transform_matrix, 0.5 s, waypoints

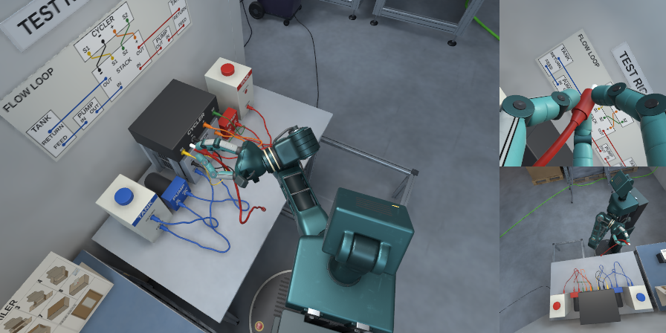R 212 366 1445, -2 100 8, 88 -2 48, 14, tips 0 -12 151, 16 9 151, -13 8 151. Base. Camera -133 109 2055, 47 19 -86, 27 -96 -6
matrix: -0.483 0.876 -0.021 0.212 -0.080 -0.020 0.997 0.366 0.872 0.483 0.080 1.445; gripper: 0.014; thumb: 0.000 -0.012 0.151; index: 0.016 0.009 0.151; middle: -0.013 0.008 0.151
base: 0.000 0.000 0.000

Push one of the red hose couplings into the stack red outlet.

matrix: -0.504 0.850 0.151 0.322 0.007 -0.171 0.985 0.338 0.864 0.498 0.081 1.446; gripper: 0.000; thumb: -0.001 -0.003 0.146; index: 0.014 0.005 0.150; middle: -0.005 -0.002 0.146
